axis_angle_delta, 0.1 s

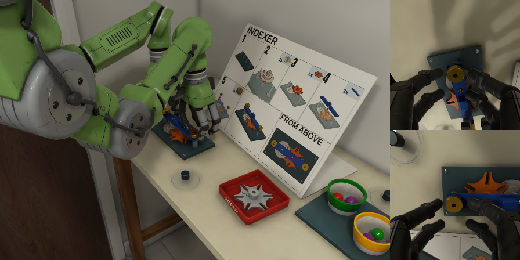R 499 36 59, 7 0 -100, -3 100 0, 35, tips 18 -25 147, 18 26 147, -18 24 146, -18 -24 146. L 478 168 59, -4 -14 -99, 97 -25 0, 35, tips 19 26 147, 18 -25 147, -18 -24 146, -18 24 147. Base. Camera 63 -575 569, 47 68 -56, 82 -58 -1

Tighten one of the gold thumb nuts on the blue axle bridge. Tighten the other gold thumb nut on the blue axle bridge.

right position: -0.2 0.8 -0.1; rotation: 0.01 0.00 1.00 29.9; gripper: 3.5; thumb: 0.0 0.0 0.0; index: 0.0 0.0 0.0; middle: 0.0 0.0 0.0; ring: 0.0 -0.1 0.0
left position: 0.8 0.1 0.0; rotation: 0.01 -0.01 1.00 30.4; gripper: 3.6; thumb: 0.0 0.0 0.0; index: 0.0 0.0 0.0; middle: 0.0 -0.1 0.0; ring: 0.0 0.0 0.0
base: 0.0 0.0 0.0
